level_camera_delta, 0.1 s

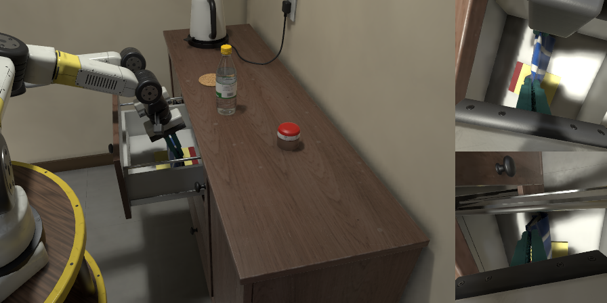R -156 755 1011, 24 96 15, -90 28 -33, 5. L -200 743 1109, 32 95 -4, -90 29 -32, 3. Camera 884, 0 60 80, 100 0 0

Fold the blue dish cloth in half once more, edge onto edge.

R499500500500500500495 L499500501500500500497
